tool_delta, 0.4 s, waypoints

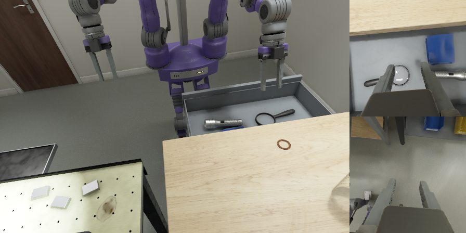R -294 373 618, 3 97 -26, -99 0 -10, 40. L 288 446 565, 4 94 -35, -99 0 -10, 44. Camera 682, -8 70 71, 99 12 0

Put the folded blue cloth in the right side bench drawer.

R500500500 L494595626500504500500
